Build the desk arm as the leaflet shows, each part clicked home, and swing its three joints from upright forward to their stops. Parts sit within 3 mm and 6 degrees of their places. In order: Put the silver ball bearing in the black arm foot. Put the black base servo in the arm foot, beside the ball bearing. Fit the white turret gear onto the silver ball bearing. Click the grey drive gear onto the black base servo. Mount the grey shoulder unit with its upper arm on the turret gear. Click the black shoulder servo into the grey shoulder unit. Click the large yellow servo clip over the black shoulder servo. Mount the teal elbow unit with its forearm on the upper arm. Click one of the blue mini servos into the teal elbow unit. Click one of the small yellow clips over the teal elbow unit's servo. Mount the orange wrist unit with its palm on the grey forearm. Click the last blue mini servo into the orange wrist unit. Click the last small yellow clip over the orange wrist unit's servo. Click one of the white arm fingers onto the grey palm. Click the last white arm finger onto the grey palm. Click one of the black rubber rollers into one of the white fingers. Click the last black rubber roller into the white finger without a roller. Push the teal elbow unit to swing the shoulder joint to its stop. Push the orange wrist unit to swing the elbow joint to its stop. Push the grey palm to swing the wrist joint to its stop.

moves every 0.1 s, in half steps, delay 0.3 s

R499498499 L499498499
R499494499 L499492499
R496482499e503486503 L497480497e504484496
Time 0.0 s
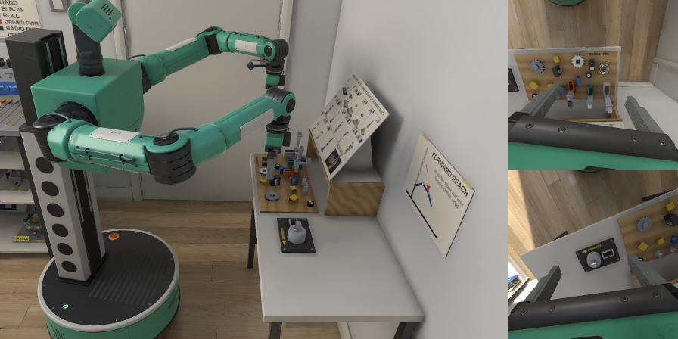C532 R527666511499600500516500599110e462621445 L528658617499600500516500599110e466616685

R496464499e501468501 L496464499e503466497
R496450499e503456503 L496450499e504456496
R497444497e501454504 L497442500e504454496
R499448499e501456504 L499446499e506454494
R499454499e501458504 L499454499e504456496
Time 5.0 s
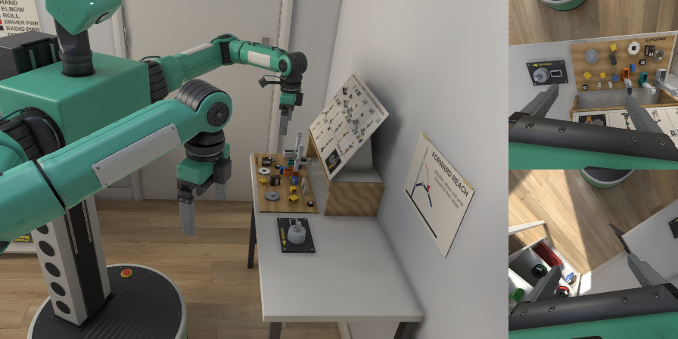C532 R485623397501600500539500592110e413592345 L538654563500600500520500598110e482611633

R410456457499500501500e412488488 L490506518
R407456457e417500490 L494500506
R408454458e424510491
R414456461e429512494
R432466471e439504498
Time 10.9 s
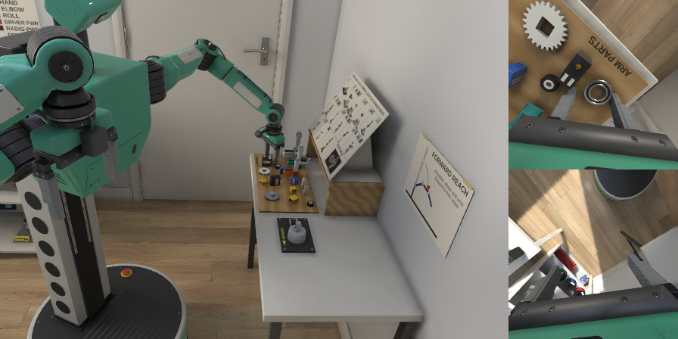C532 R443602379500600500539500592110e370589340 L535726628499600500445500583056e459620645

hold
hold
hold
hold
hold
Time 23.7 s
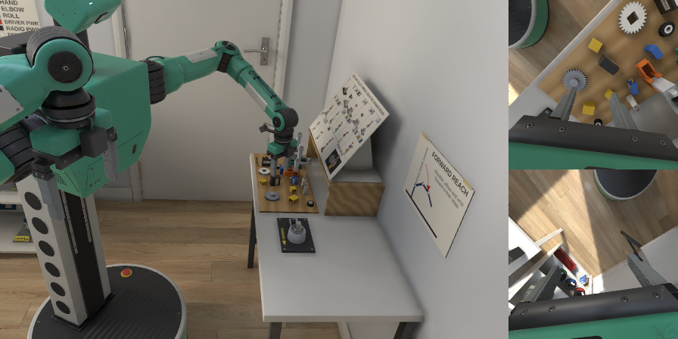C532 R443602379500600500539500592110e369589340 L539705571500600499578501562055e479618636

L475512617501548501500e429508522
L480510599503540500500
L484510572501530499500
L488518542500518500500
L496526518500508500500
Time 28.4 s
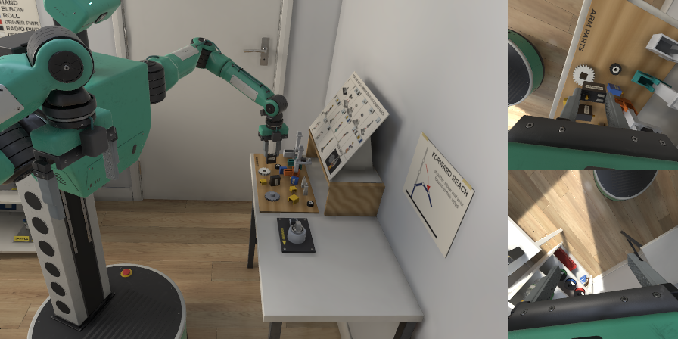C532 R443602379500600500539500592110e369589340 L534706598501600499595499531039e457619646

Re500500500 L526502376497442497500e599490444
L525504374499442496500
L528502377500442494500
L525508377499442496500
L525510377499442496500
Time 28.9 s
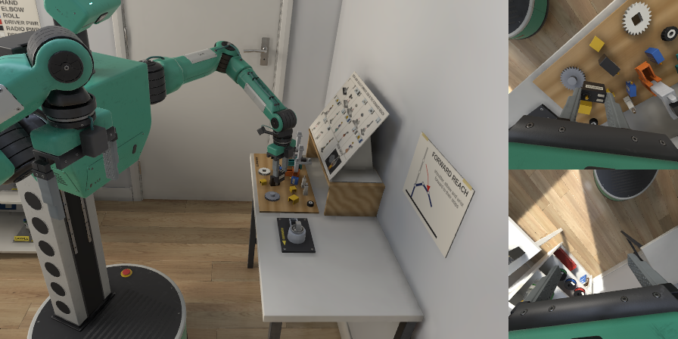C532 R443602379500600500539500592110e369589340 L541706565504600499566498575039e480618634

L523510381499442496500e587502400
L522510386499446496500
L519508403500454497500
L515512427500464497500
L507520456500478497500
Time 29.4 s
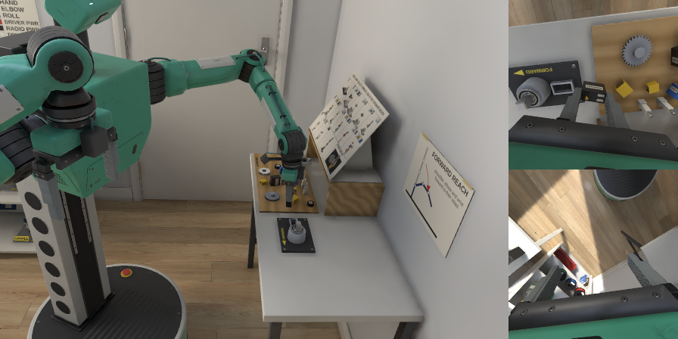C532 R443602379500600500539500592110e369589340 L547709532507600503518496598039e505618611

L503524480499490499500
L500516494
hold
L499498501
hold
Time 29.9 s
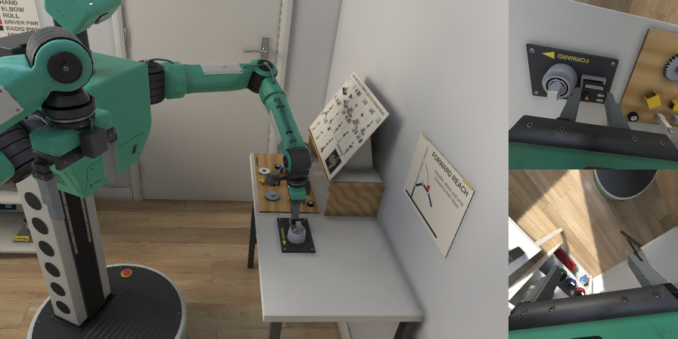C532 R443602379500600500539500592110e369589340 L550714518507600505494495600039e515621595

hold
hold
L499498504
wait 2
L499498501
hold
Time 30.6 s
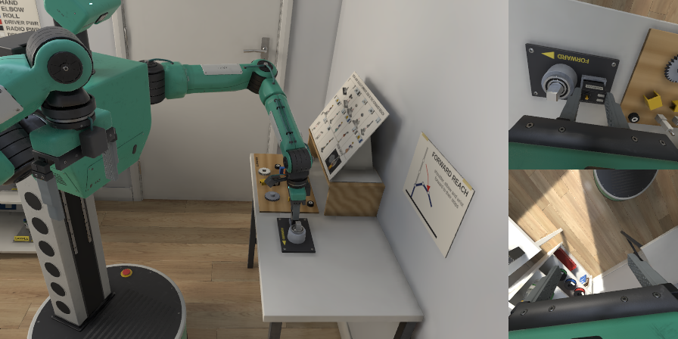C532 R443602379500600500539500592110e369589340 L550714518507600505495495600039e515622595

hold
L499502501
L501506501501498499500
L500506500
L497504500
L494502497
L492500494
L492502494
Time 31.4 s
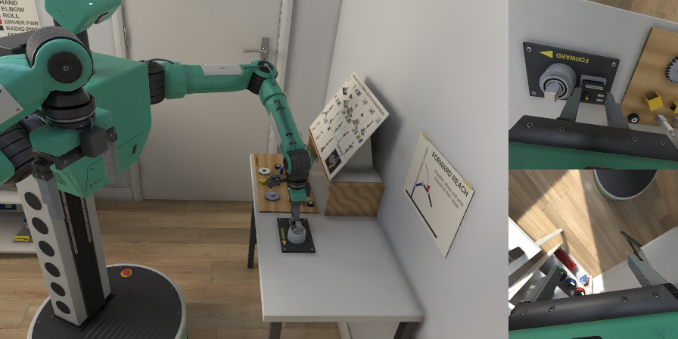C532 R443602379500600500539500592110e369589340 L551715518508600506494495600039e516622594

hold
L494502497497500503500
L497506500496500504500
L500508503491500511500
L501506504489500517500
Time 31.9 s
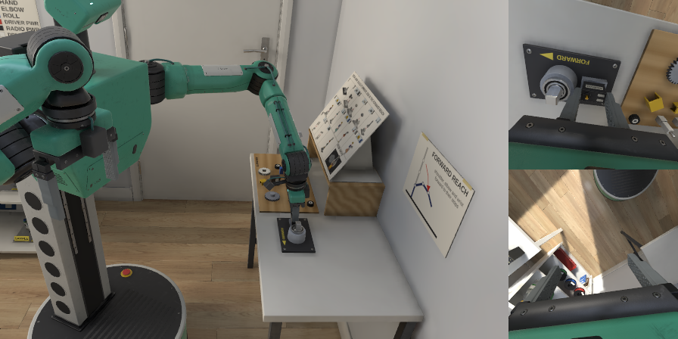C532 R443602379500600500539500592110e369589340 L550716518509599506494494600039e516622594

L500502503493500513500
L499500501
hold
hold
L499502501e503498494
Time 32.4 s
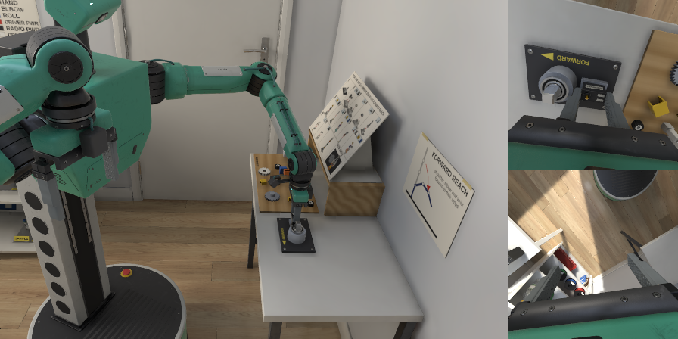C532 R443602379500600500539500592110e369589340 L551718518500600501494499600039e515624595

L499508501e503498494
L499508501
L499506501
hold
hold
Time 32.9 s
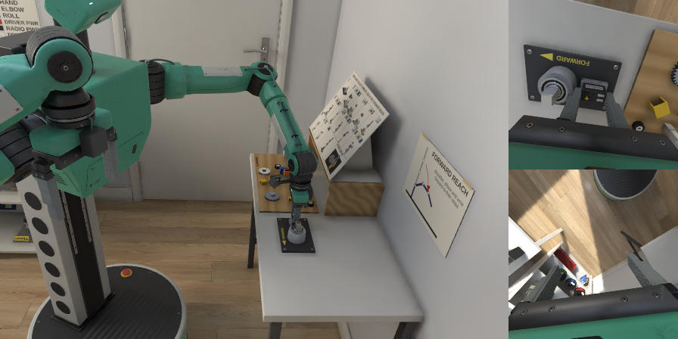C532 R443602379500600500539500592110e369589340 L551719518500600501494499600039e516624594

L499504501500500500510
L499500501500500500508
L499498501
hold
hold
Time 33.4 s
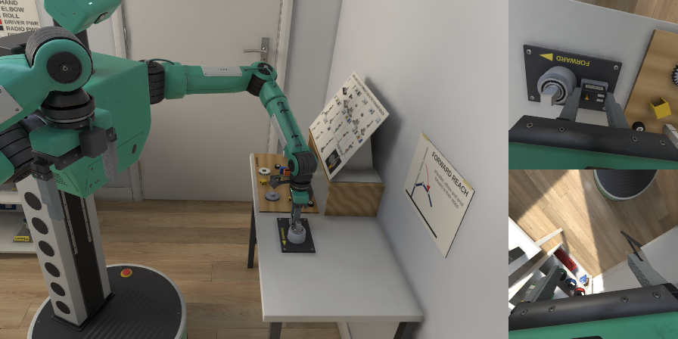C532 R442602379500600500539500592110e369589340 L551719518499600500495500600048e516624594

hold
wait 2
L499478501
L499458501
L496450507
L493456518
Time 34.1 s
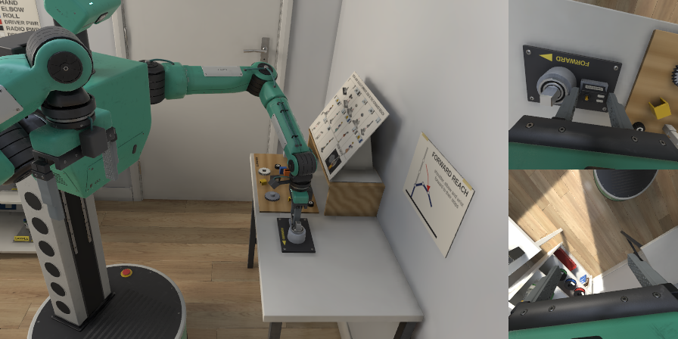C532 R443602379500600500539500592110e369589340 L551719518499600500495499600047e515624595

L487470544
Re503500500 L480482571e466486556
L470488597e449490576
L464486614e433492589
L462490624
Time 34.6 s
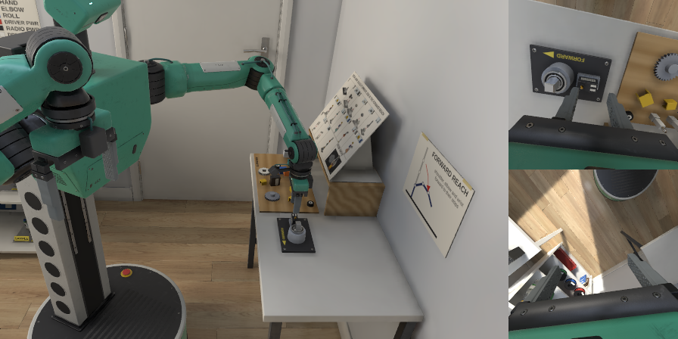C532 R443602379500600500539500592110e369589340 L549709523500600500495500600047e512620601

L462494624
L462496624501502501500
L462500624
L462504624
L462508621500500500500
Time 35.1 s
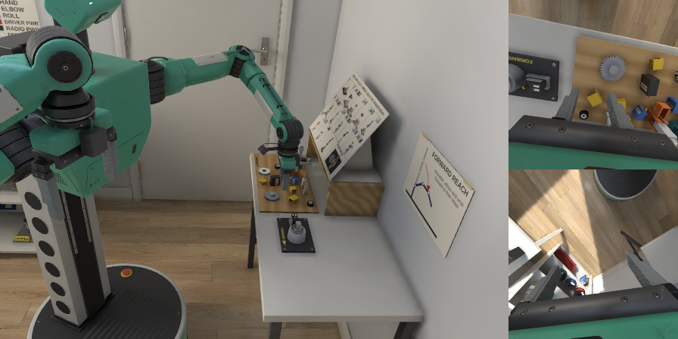C532 R442602379500600500539500592110e369589340 L541706552500600500495500600047e493618625

L464512620
L465514613
L470512592
L480512565e455504514
L488518537e482506504
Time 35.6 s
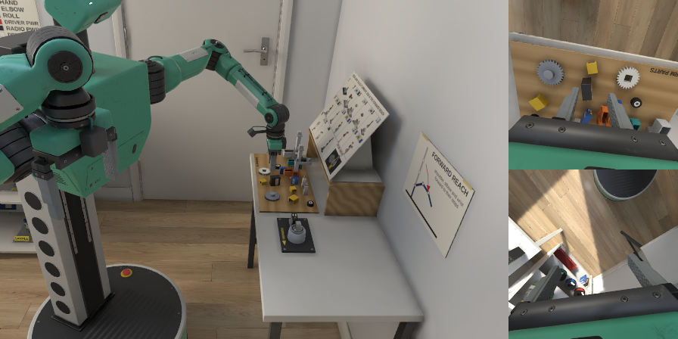C532 R443602379500600500539500592110e369589340 L532708585500600500496500600047e466619642

L496526516e501504499
L497518506
hold
hold
hold
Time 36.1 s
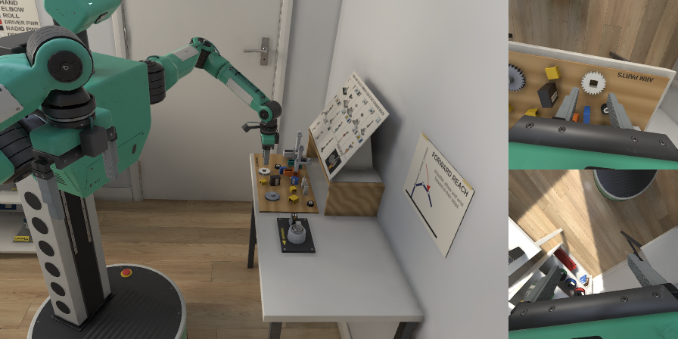C532 R443602379500600500539500592110e369589340 L527713601500600500496500600047e456619646

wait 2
L499498499
L500498497
hold
L499498499
hold
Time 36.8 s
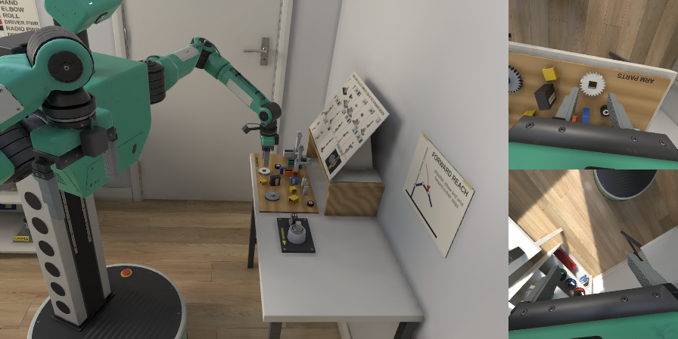C532 R443602379500600500539500592110e369589340 L527714601499600500496500600047e456619646

hold
L497512500500502500516
L497528500
L499544501
L499548501
L497538500
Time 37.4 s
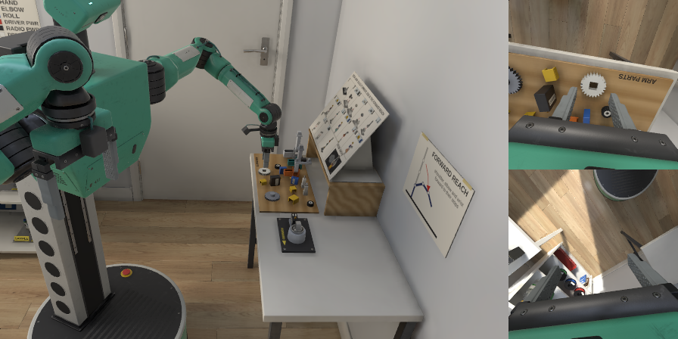C532 R443602379500600500539500592110e369589340 L527716601499600500496500600062e457619646

L499524499
L500510500
hold
L497498500
hold
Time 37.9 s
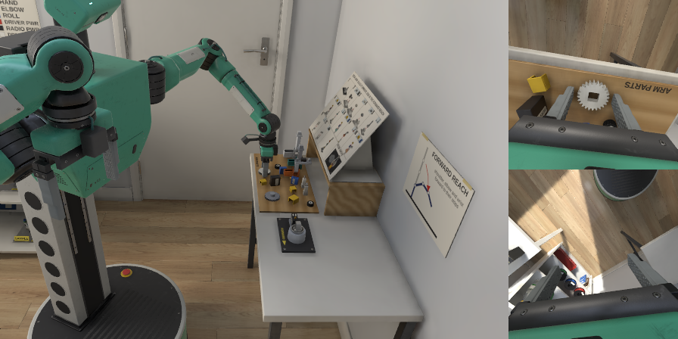C532 R443602379500600500539500592110e369589340 L527726601499600500496500600063e463619644

L497498500500500500460
L499498499500500500460
L500498500500500500460
L499498501500500500490
L497498500500500500490
L497498500500500500490
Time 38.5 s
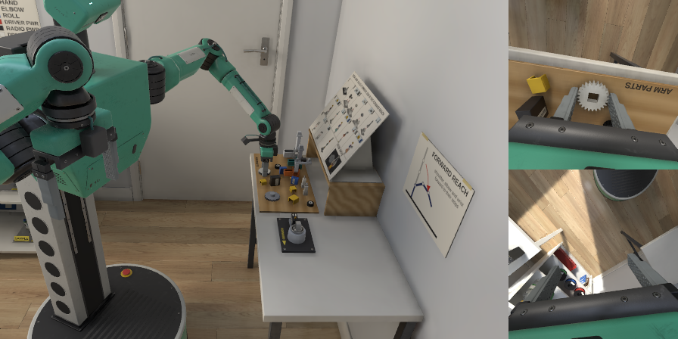C532 R443602379500600500539500592110e369589340 L527726601499600500496500600050e463619644

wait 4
L499478499
L500456494
L504436476
L510432453
L520448421
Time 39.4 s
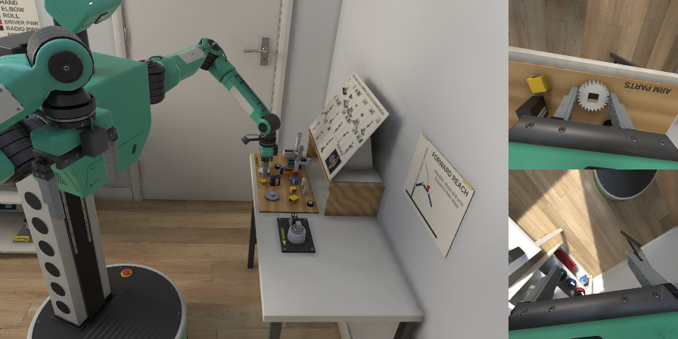C532 R443602379500600500539500592110e369589340 L527725601499600500496500600050e462619644

L528468394
L529482381
L529488379e598498448
L529488379e601492440
L530488377499498499500
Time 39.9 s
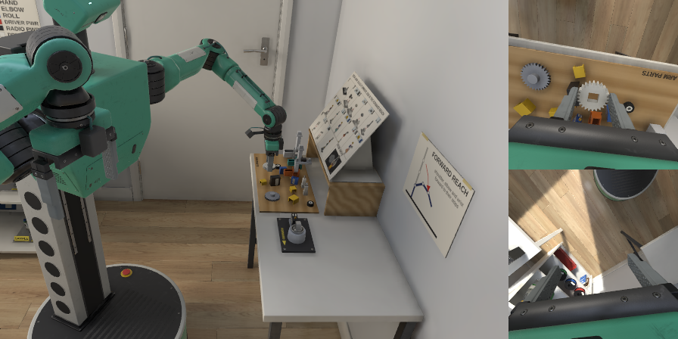C532 R442602379500600500539500592110e369589340 L531711585499600500496500600050e468619641

L528488377
L528488377
L530488377
L530490377e581496403
L528490377e573496400
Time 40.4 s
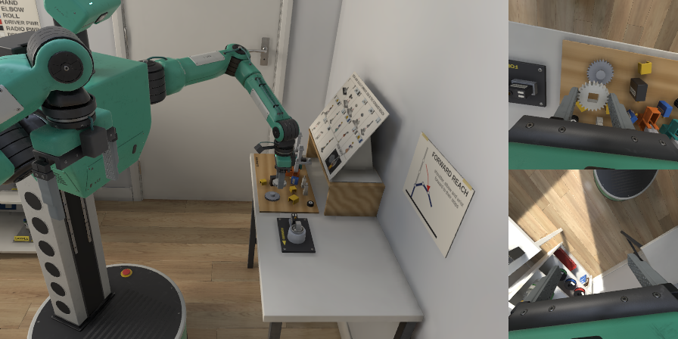C532 R443602379500600500539500592110e369589340 L539708552499600501496499600050e493618625

L529488379e566498396
L528490386
L525494400
L516508431500498500500
L507518462
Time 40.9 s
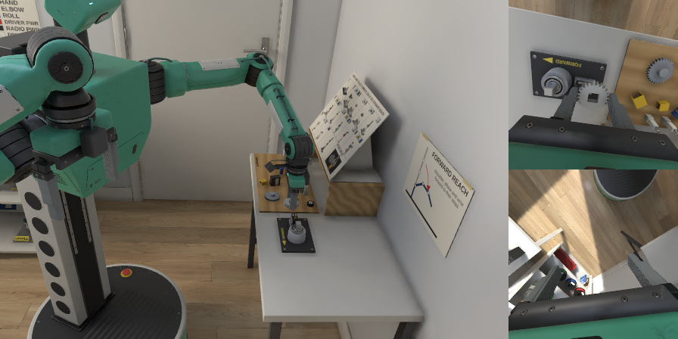C532 R443602379500600500539500592110e369589340 L547706519499600501495499600050e514618599

L501514487
hold
hold
hold
hold
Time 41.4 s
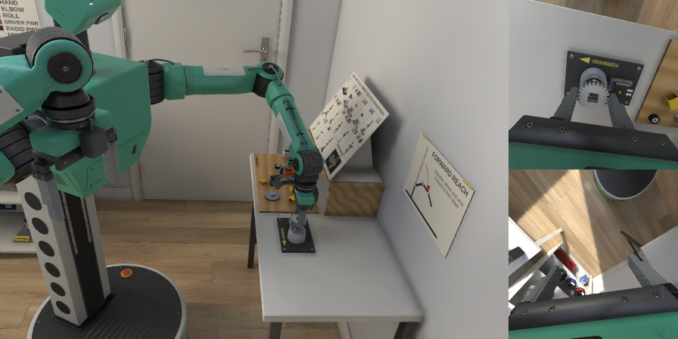C532 R443602379500600500539500592110e369589340 L551708502499600501495499600050e520620583

hold
hold
L499500504
hold
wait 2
L499500501499500499500
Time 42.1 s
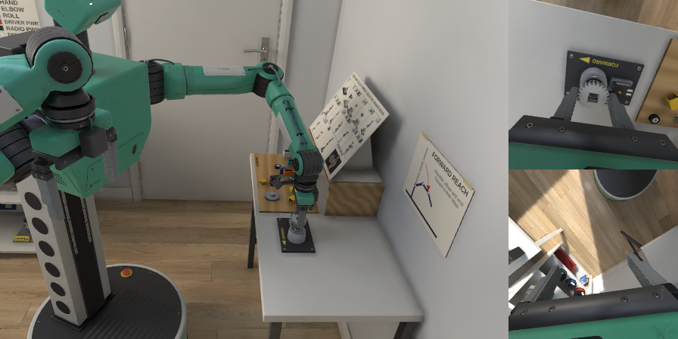C532 R443602379500600500539500592110e369589340 L551708502499600501495499600050e520620584

L499502501
L499506501
L499508501
L499510501
L499510501
L499514501
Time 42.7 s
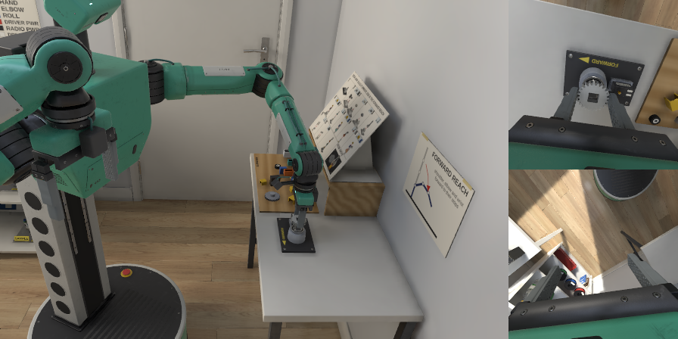C532 R443602379500600500539500592110e369589340 L551709503499600500495500600050e520621584

L499514501
L499516501
L499516501e503506492
L497514500e503500492
L499510501
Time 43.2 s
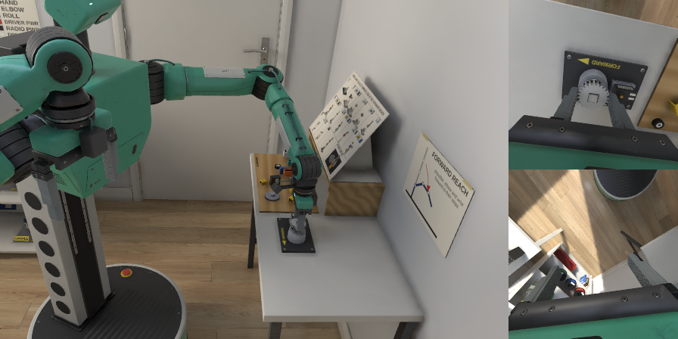C532 R443602379500600500539500592110e369589340 L551713503499600500495500600050e520623583

L497506503
L497504503
hold
hold
L497502503500500500513
